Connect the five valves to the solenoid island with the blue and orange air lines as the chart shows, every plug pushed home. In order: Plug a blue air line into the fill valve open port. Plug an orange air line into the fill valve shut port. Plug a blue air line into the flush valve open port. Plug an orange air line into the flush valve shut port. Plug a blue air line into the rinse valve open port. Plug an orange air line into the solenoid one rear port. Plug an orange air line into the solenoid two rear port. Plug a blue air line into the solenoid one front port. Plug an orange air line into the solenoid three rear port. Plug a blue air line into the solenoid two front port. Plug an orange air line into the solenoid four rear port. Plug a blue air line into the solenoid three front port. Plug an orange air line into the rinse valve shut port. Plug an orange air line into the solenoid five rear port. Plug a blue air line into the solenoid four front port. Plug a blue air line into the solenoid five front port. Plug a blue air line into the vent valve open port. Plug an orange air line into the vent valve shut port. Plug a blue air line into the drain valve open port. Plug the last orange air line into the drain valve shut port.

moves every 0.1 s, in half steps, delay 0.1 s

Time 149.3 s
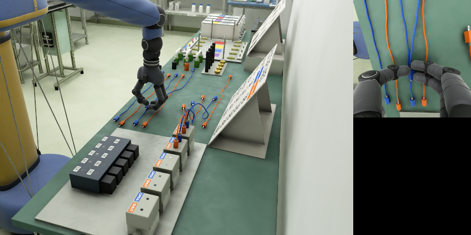C530 R475652537493600503590507457003t500484659i515507660m485514660e403521472

R498488501t500507496i500495497m500494497
R499492503
Rt500508496i500494497m500493497
R499496503
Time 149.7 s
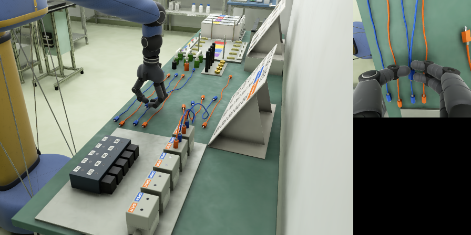C530 R474651537493600503590508457003t500485659i515506660m485514660e403520472

Rt500509495
Ri500493496m500492496
Rt500510495m500491496
Rt500510494i500492495
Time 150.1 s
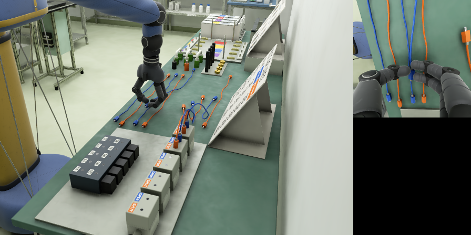C530 R475651537493600503590508457002t500485659i515506660m485514660e403520472

hold
Rt500511493i500491495m500490495
hold
hold
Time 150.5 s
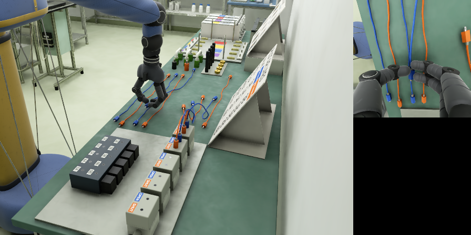C530 R475651537493600503590508457002t500485659i515506660m485513660e403520472

R499476494502500499500t500513492i500490494m500489494
R500452484
R504428473502502495500e480460472
R504416466503502494500t500514491i500489493m500487493e471454463
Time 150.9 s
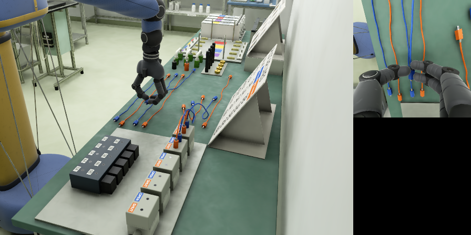C530 R475642533495600504590506457002t500485659i515506660m485514660e400515467

R507404451505504493500e458452452
R509402436504508491500e447454445
R511410419505512488500t500515490i500488493m500486493e434460438
R512424409508516486500
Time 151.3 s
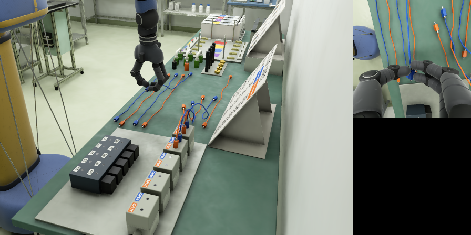C530 R477622520503600508588501452002t500485659i515505660m485513660e388504456

R513438399510520485500t500516489i500488492
R516446396510522485500t500517489i500488492m500485492
R517454393510524485500e421498447
R516462391512524484500e421500452
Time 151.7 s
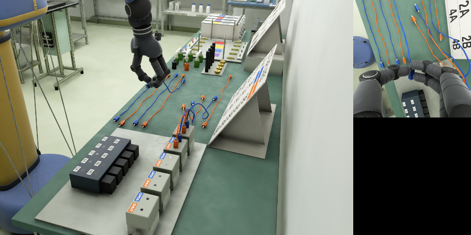C530 R481611497516598514579496438001t500485659i515505660m485513661e370502443

R515470389513526486500t500518488i500487491m500484491e427510458
R515474385515528485500e427518462
R516486387515526485500e434522467
R517492384515526485500e442524472
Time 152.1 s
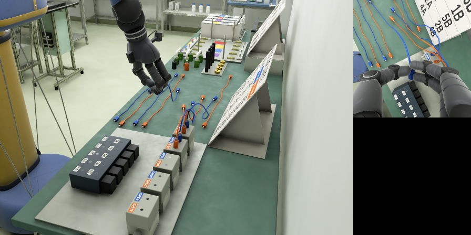C530 R485606472528594520565496424001t500485659i515504660m485513661e354504435

R516494387518526483500e441528475
R514500388519526481500e439534476
R512508396522522474500e436542475
R511512403524518469500
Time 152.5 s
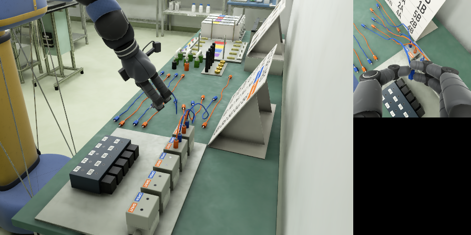C530 R489607448544586527550501413001t500485659i515504660m485513660e342510430

R509512416527516462500
R505520434527512458500
R505520450523508454500
R503520464518504454500e453560494
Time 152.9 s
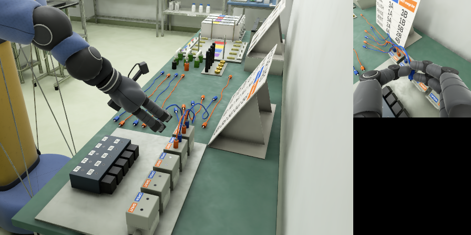C530 R491610433568564536543504410001t500486659i515504660m485513660e327522427

R504524475515500453500e469562501
R508524485514500454500
R509528495512500455500
R511532503514502458500
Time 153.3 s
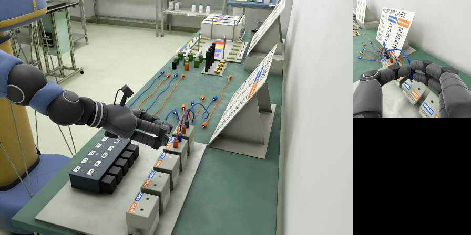C530 R494615428584537541544499410000t500486659i515504660m485513660e322535428

R511534508516504459500
R511532512516504462500
R510532515514502467500
R507526512512502475500
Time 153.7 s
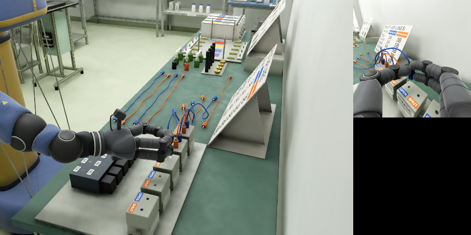C530 R497621428590511542542498409000t500486659i515504660m485513661e325554434

R503522510508502482500e519584540
R499514507505502488500e514566531
R499508507503502494500e510546522
R501500506e509530516
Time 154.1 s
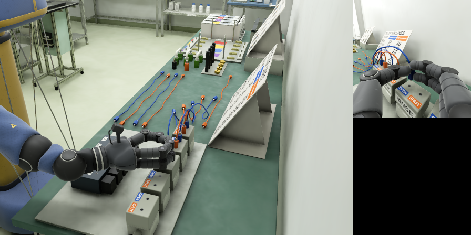C530 R497625429591501541541498409000t500486659i515504660m485513661e326565438

Re507524512
hold
hold
hold
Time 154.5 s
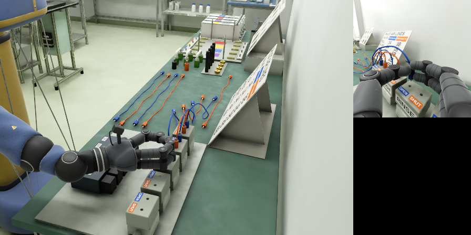C530 R497625429591500541541498409000t500486659i515504660m485513661e326566439

hold
Rt500519488i500487492m500483491
hold
hold
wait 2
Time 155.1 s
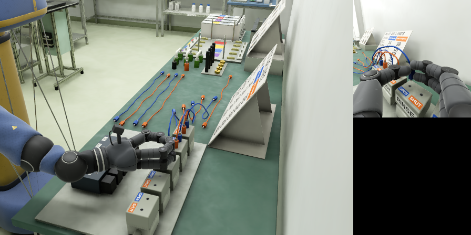C530 R497625429591500541541498409000t500486660i515504660m485514661e326566439

hold
R493508504498500496500
R489520506497500495500e507540521
R494518506497500495500e508540523
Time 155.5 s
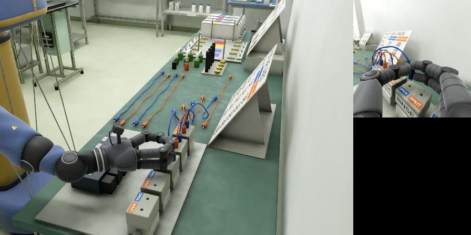C530 R496627429591500541541497409000t500486660i515504660m485514661e325569440

R503506505e512528518
R507500505e514520513
R506500506e514518513
R500502504e511516512
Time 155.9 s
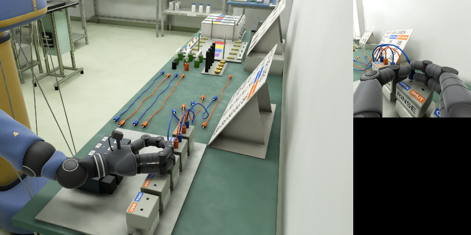C530 R497629430591498541541495409000t500486660i515504660m485514661e326573442

R497504504e509518513
R497508504e508520511
R496510502e508518511
R496510502
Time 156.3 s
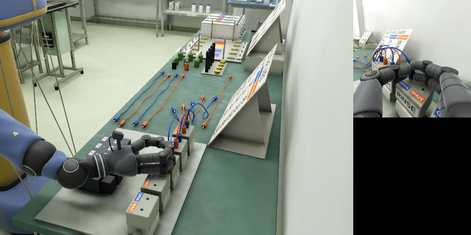C530 R497630430591498541541495409000t500486660i515504660m485513661e325575443

hold
hold
hold
R499510503
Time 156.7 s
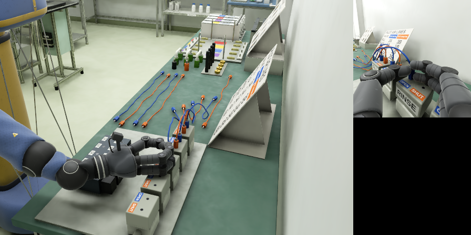C530 R497630430591498541541495409000t500486660i515504660m485513661e326575443

R499516503
R499520503
R498524501
R500518500t500519486i500486490m500482490
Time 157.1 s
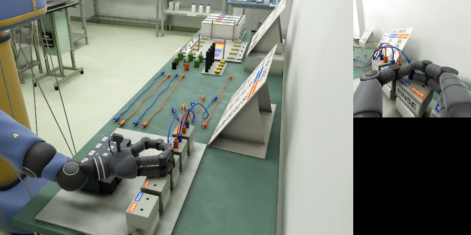C530 R497632430591499541541495409000t500486660i515504660m485513661e326575444

hold
R498510501
R498504501
R499502503
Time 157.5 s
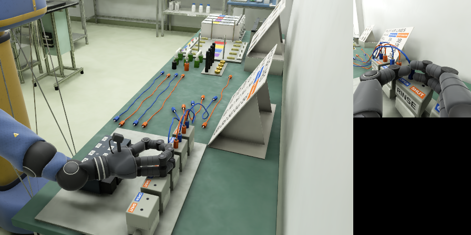C530 R497632430591499541541495409000t500486660i515504660m485513661e326575444

R497500504
R497498504
hold
hold
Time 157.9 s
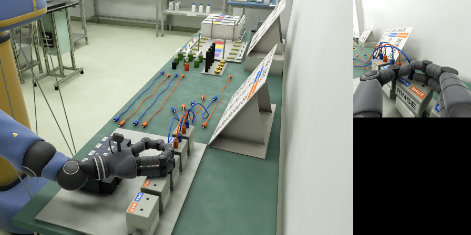C530 R497632430591499541541495409000t500486660i515504660m485513661e325575443

Rt500517488i500489492m500485492
Rt500507494i500500496m500494495
Rt500495497i500512499m500505498
Rt500490499i500516500m500509499
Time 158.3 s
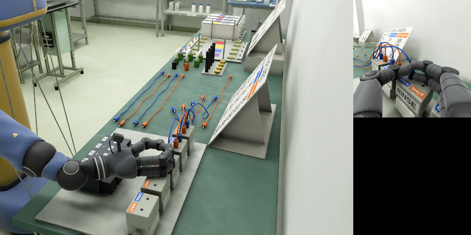C530 R497631430591499541541495409004t500485659i515509659m485514660e325575443

Rt500489500i500517500m500510500
R498498501t500493501i500510501m500509501
Rt500498500i500504500m500507501
hold
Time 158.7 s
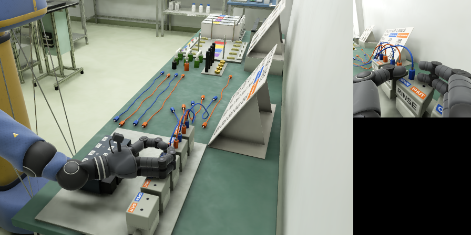C530 R497631430591499541541495409026t500475659i515523660m485524660e325575444

Rt500501500i500499500
R496496502m500501500
hold
Rm500499500
R496496502m500498500
R494494501
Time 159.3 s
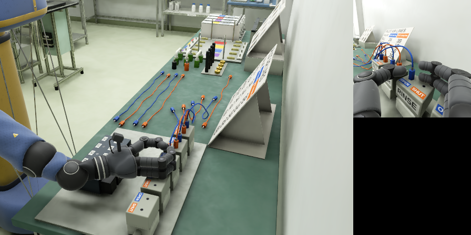C530 R497631430591499541541495409025t500476659i515522660m485525660e325575443

R483492498m500498500
R467488490502500499500m500498500
R448478480
R429464475
